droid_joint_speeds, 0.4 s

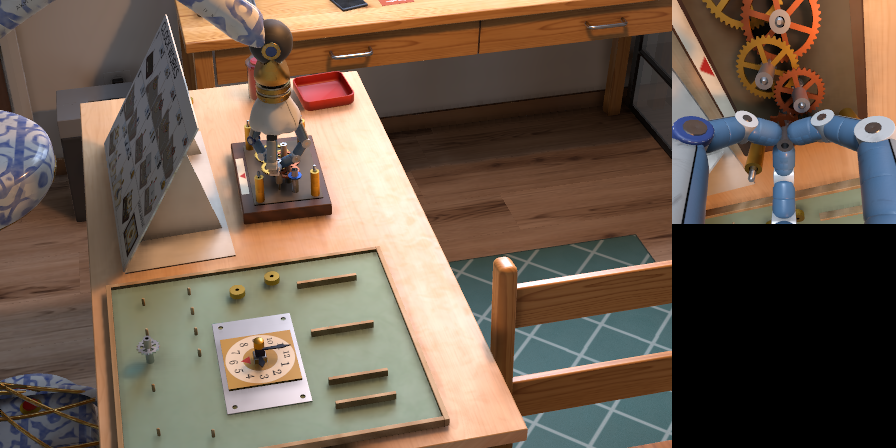R joints -7 53 -10 79 11 49 41, 618 3 76, 0 0 -100, 68 -74 0, 7, tips 0 -11 131, 10 6 132, -10 6 132. Torso joints 582. Base. Camera 428 -1663 1183, 14 79 -59, 98 -19 -2

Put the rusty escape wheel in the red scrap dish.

[-0.01, -0.14, -0.03, -0.20, -0.04, 0.34, 0.04, 1.00, 0.000, 0.000, 0.000, 0.000, 0.000, 0.000, 0.000, 0.000, 0.000, 0.000, 0.000, 0.000, 0.000]
